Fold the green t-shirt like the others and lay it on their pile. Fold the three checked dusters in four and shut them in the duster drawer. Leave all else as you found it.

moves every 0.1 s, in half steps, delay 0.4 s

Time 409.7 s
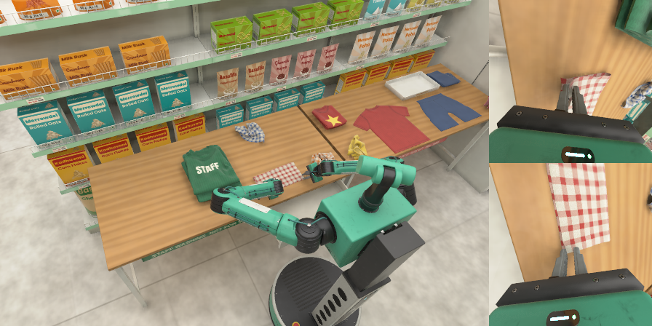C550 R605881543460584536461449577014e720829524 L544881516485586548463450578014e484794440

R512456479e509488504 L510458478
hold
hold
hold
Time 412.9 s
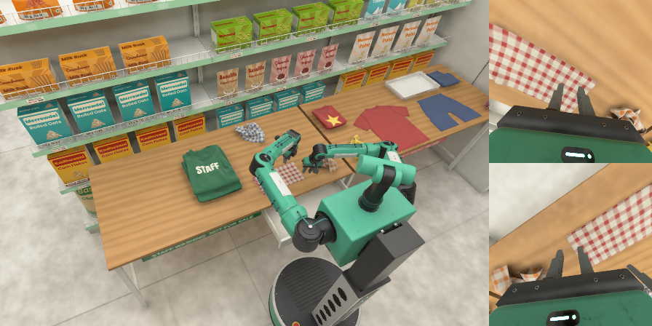C550 R606869543485598511402487487028e707811537 L578865561498600503570499571028e531783484

R493506497501482494500 L525516515496518499500
R495506497499488496500 L518510507498512500500
L508506500498508500500
hold
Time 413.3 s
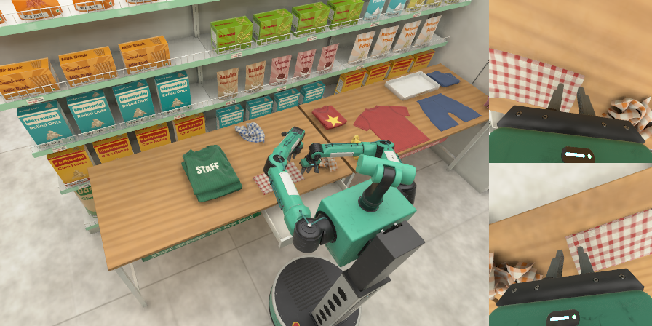C550 R604872544490599506406493466028e702810539 L587870569499600495585503552028e549791489

hold
L497496496
hold
hold
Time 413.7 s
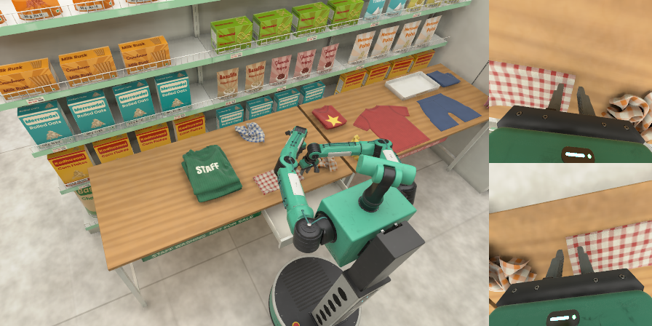C550 R604874544493600505410495457028e700810539 L591873572499600492590504543028e561795490

L497496495
L496496493
hold
hold
hold
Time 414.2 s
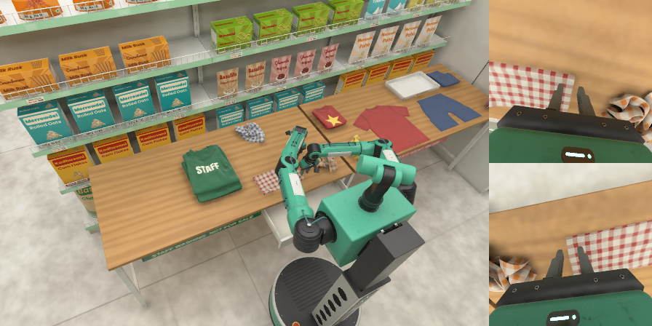C550 R604874544493600505410495457028e700810539 L591873572499600492590504542028e561795490

R496516499500500502500 L501518496500500502500
R494534499499498504500 L503538495499500504500
R493544497497498505500 L503546495
R495540497 L503542495499500504500
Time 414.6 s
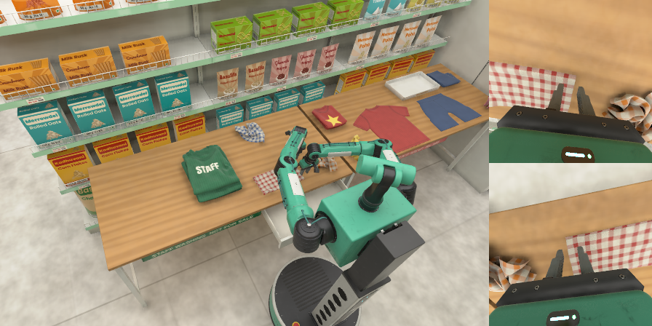C550 R604874544493600505410495457028e700810539 L591873571499600492590504542028e560794490

R495522497500500502500 L501526494
R498506498500500502500
R500498498
hold
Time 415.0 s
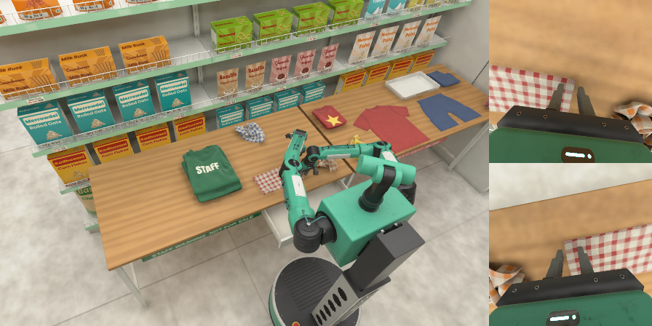C550 R603882544490599503410492457028e700813538 L591881572497600491590507542028e567799490

hold
hold
L498496492
hold
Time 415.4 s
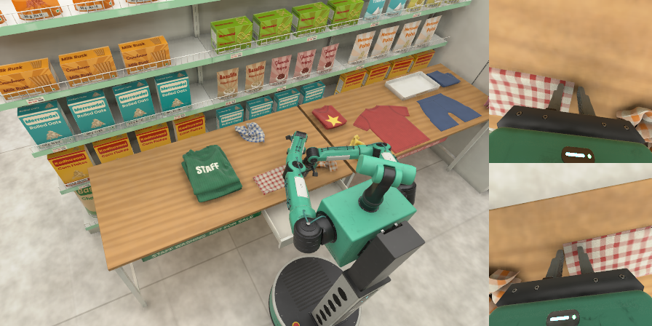C550 R602884544489599503410491456028e700815537 L592883571496599491590508542028e572802489

hold
hold
hold
R501498496 L498498490500502500500
R501500496 L496498489
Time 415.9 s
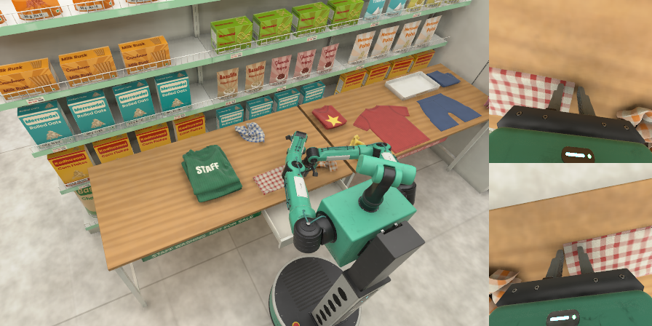C550 R602884544489599503410491457028e700815537 L592883571496599491590508542028e571802489

R499502496 L494500491
L498502492
R500502498 L499502494
R500504498498500500494 L499502494500500500495
R497504496 L496502493
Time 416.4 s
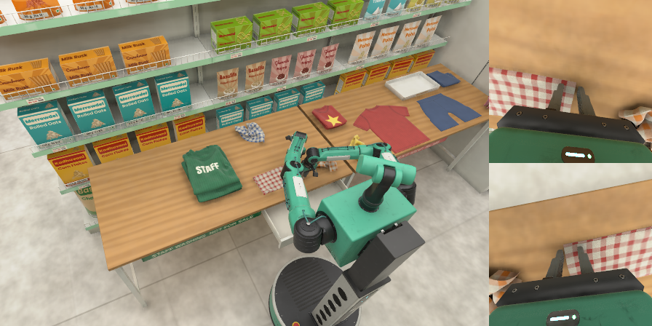C550 R603884544489599503410491457028e700815537 L591884571495599491591508542028e569802489

R495502495500500500493 L494502491500500500494
R493504495 L492502489
R493504495500500500494 L492500489500500500491
R495502495 L490500490
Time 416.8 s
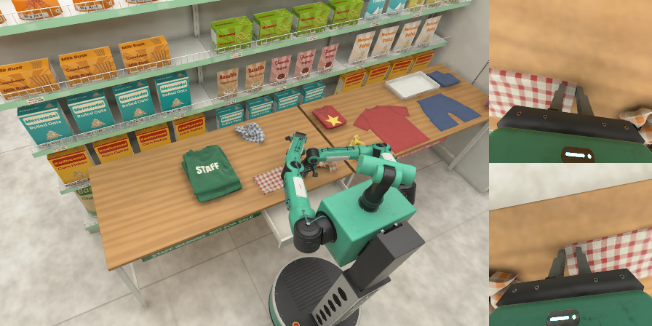C550 R603885544489599502410491457023e700815537 L591885571496599491591508542024e570803489

R495504493500500500496 L492502491498500500497
R495502493 L493502493
R495504495500500500495 L492502491
R493504495 L492502491
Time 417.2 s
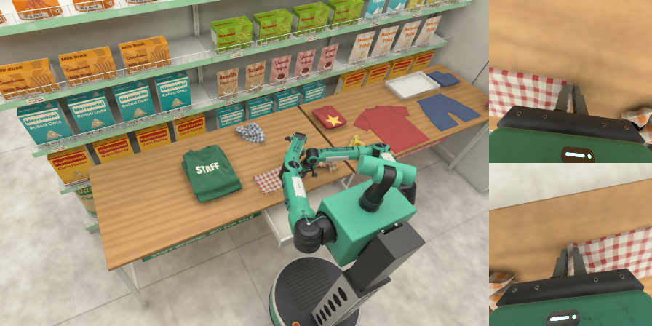C550 R601885544489599502410491457011e699816537 L590885570496599491591508542011e567802489

R495502493 L492502491
hold
hold
R499504496
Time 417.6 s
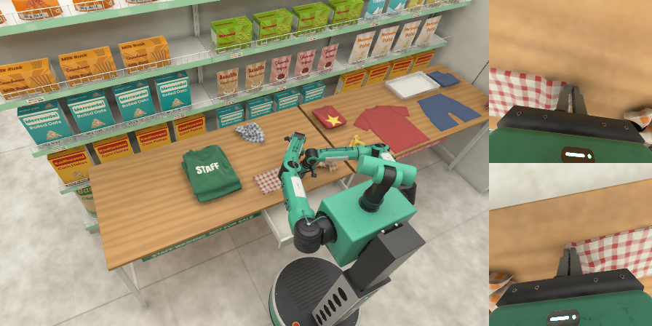C550 R600885543488599503410491457002e698816537 L589884569495599490591508541008e566802489

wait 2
R504500499501500496514 L502498498501500496506
R508496500503500493520 L506496501503498493514
R509494502503500493500 L508492500505498493500
R511492502503500495500 L512490500
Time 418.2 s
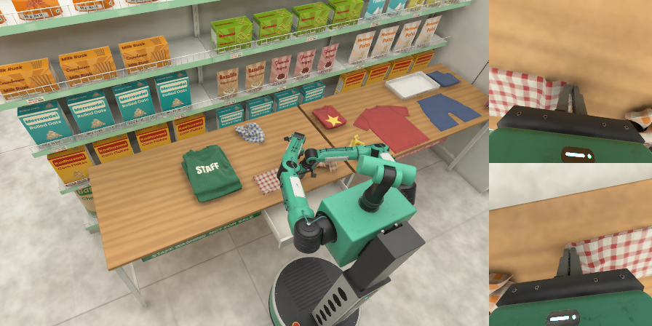C550 R600885543488599503410491457002e697816537 L589884569495599490591508542008e564802489

R515490505503500495500 L515490501503500495500
R520488506503500495500 L519488502
R515478505501500496500 L513476504503500495500
R506468499501500496500 L508466498
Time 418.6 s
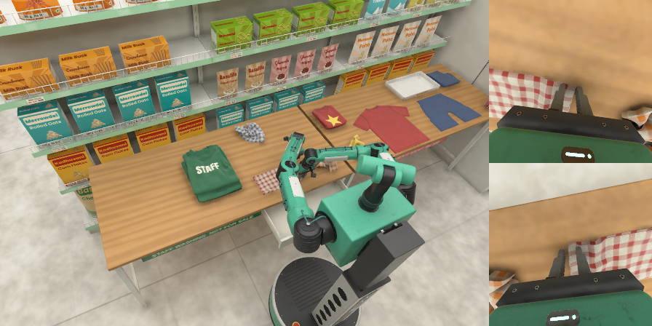C550 R601885543492600504410494456022e697815538 L590884570499600492590504542022e562802489

R489466494 L486466491502500498500
R478472490 L472472483
R484484491 L477482486
L493492493
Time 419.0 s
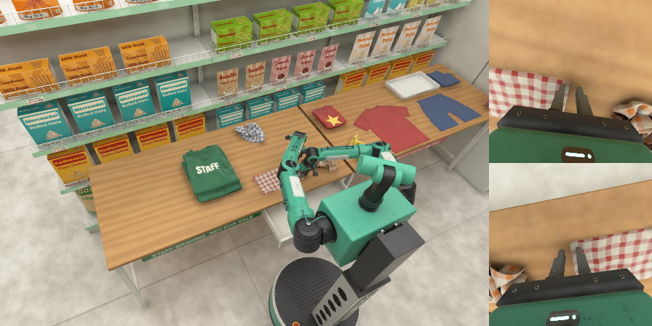C550 R604883545495600505410498456022e699813538 L593882571501600493591502542022e563801489

R502500498
hold
hold
hold
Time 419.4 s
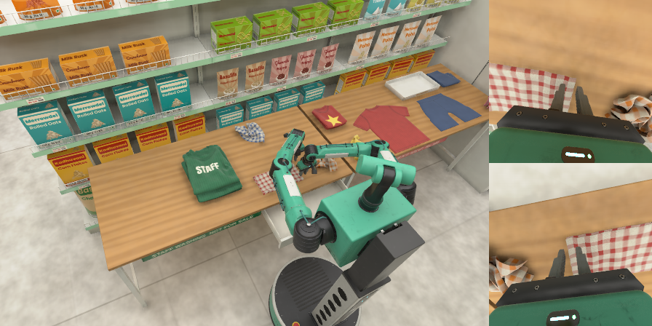C550 R602876544496600506410499456022e696812539 L589876570503600494591500542022e554797489

R495498497 L497500496
L498500498
hold
R500498498
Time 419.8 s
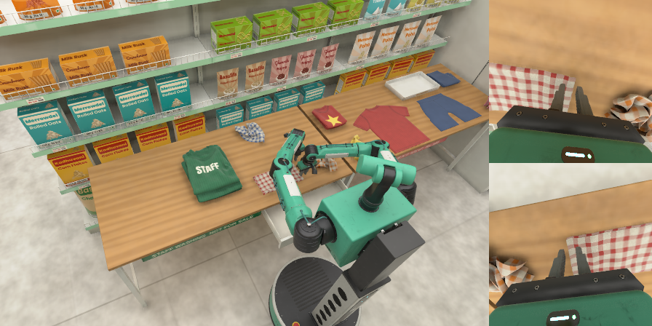C550 R602877544496600506410499456022e696812539 L590876570503600494591500542022e554797489

hold
hold
R493512493500502500505 L496512493502500500505
R488526490500502498500 L494526491502500502504
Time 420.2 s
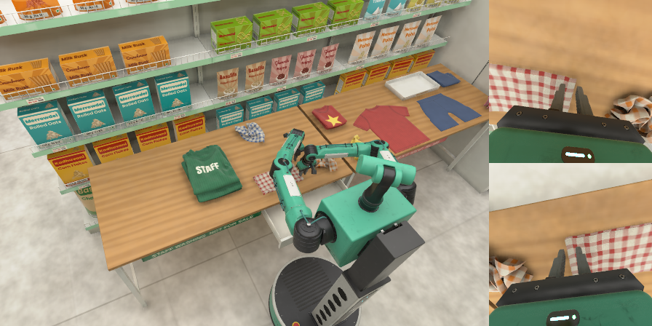C550 R602877544496600506410499456022e696812539 L590876570503600494591500542022e555797489

R485534489 L492532489
R484530489 L492528491502500502500
R490518492 L496516491
R497504496500500500500 Le506500501
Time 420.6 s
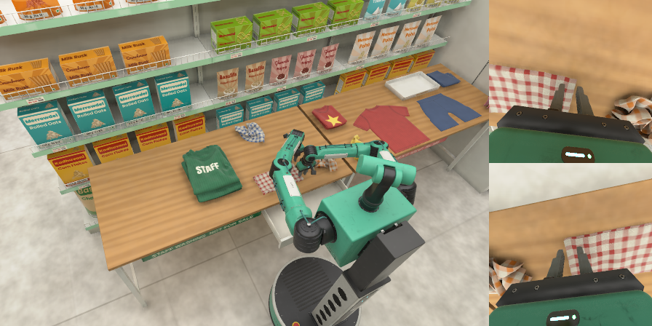C550 R601879543496600505410499457027e695812539 L589878570503600494591500542027e554798489

L499496496
hold
hold
hold
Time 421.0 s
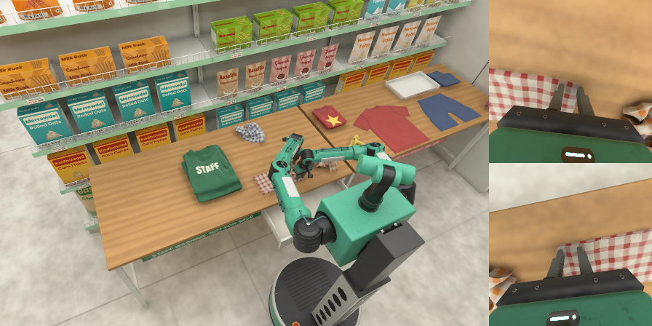C550 R598884542497600505410500457027e692816538 L588883568502600495591500542026e553801488

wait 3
R502498498
hold
hold
R500498498
hold
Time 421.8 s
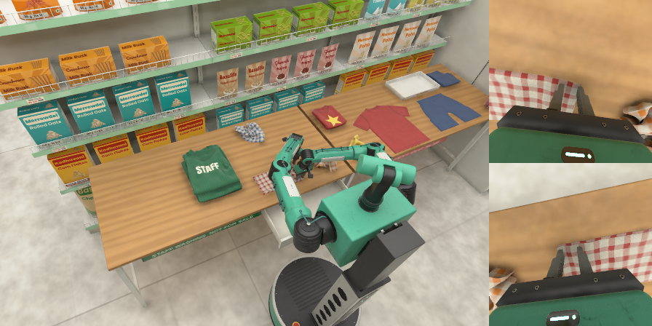C550 R598884542497600505410500457027e692816538 L588883568502600495591500542026e553800488

L500498498
L500500498
R500500500 L500504498
R500502500 L499504496
R500504498 L499504496
R497504496 L499504496
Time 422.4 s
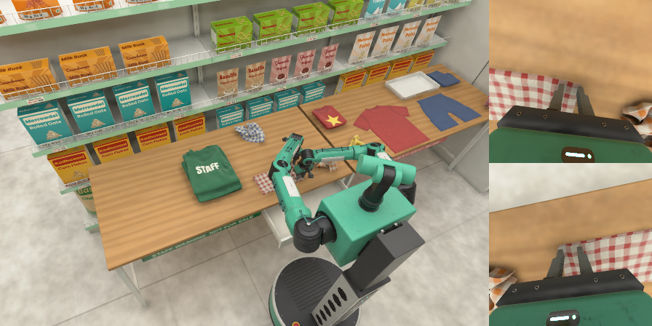C550 R599884542497600505410500457027e692816538 L588883569502600495591500542026e553800488

R498506498500500500493 L499504496500500500494
R500506498
hold
hold
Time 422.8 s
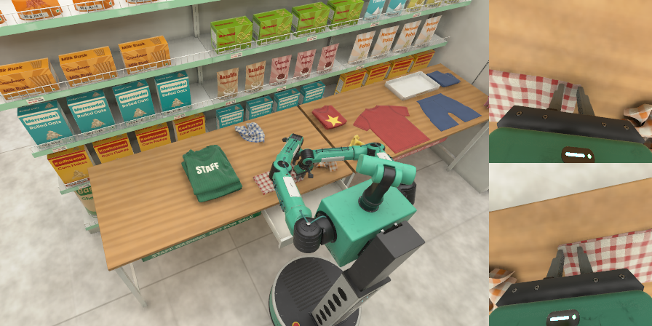C550 R599885542497600505410500457027e692816538 L588885569502600495591500542026e554801488

R500506498500500500497 L497506496500500500496
R500504498500500500497 L497504496
hold
hold
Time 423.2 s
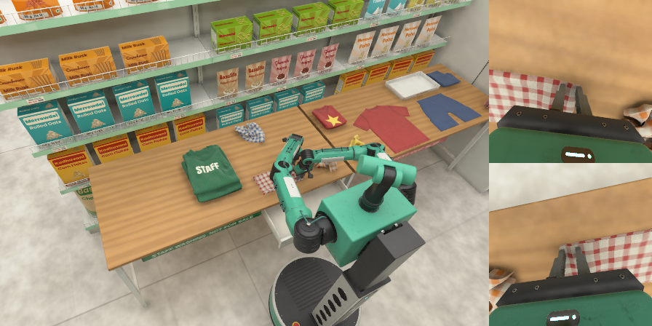C550 R599885542497600505410499457020e692816538 L588885569502600495591500542020e555801488

R502504498500500500494 L497504496500500500495
hold
hold
hold
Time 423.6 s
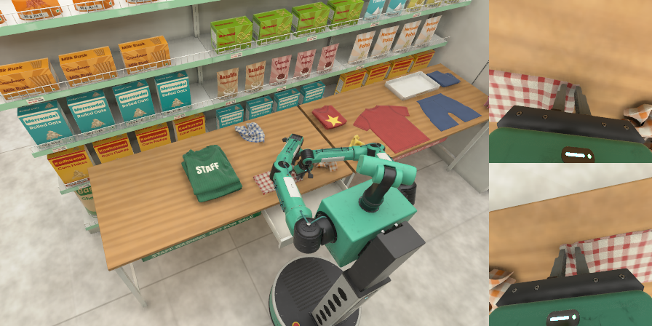C550 R598885542496600505410499457018e692816538 L589885569502600495591500542017e555801488

R500506498500500498497 L497504496500500500497
R500504498500500498505 L497504496500500500505
R500504498500500500509 L497504495500500500509
hold
R500504498500500500497 L497504496500500500497
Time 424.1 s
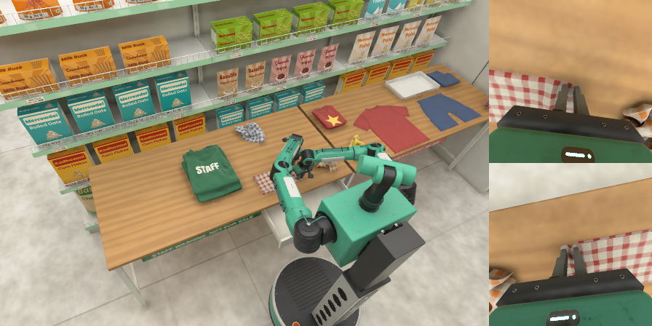C550 R599885542496600505410499457013e692816538 L589885569502600495591500542013e555801488

hold
hold
R500506498500500500504 L499504494498500502504
R500504498500500500495 L499504494498500502495
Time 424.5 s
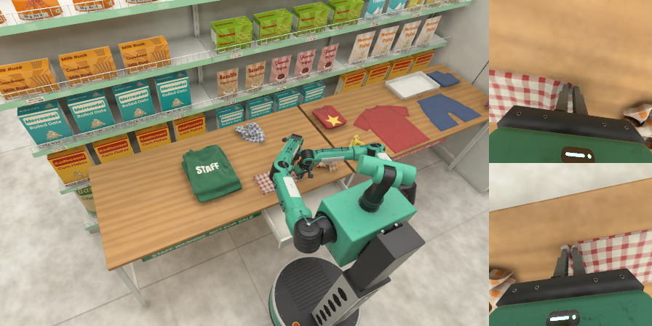C550 R599885542496600504410499457009e692816538 L589885569502600496591500542010e554801488

L499504496500500500500
L497504496
hold
hold
